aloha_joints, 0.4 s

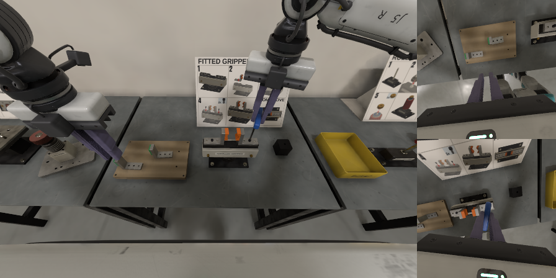R joints 103 36 -88 100 -78 98 -95, 450 -150 1073, 1 0 -100, -35 -94 0, 15. L joints 99 63 -80 129 -75 102 -113, 333 247 1058, 0 0 -100, -1 -100 0, 16. Torso joints 398. Base. Head 0 52. Camera 145 0 1360, 62 0 -79, 0 -100 0
[1.732, 1.107, -1.394, 2.251, -1.308, 1.773, -1.974, 0.12, 1.805, 0.633, -1.528, 1.743, -1.358, 1.715, -1.658, 0.12, 0.398, 0.000, 0.000, 0.000, -0.001, 0.908]

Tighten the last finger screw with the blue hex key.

[1.730, 1.108, -1.395, 2.252, -1.310, 1.771, -1.975, 0.12, 1.762, 0.626, -1.475, 1.740, -1.386, 1.751, -2.391, 0.04, 0.400, 0.000, 0.000, 0.000, -0.002, 0.906]
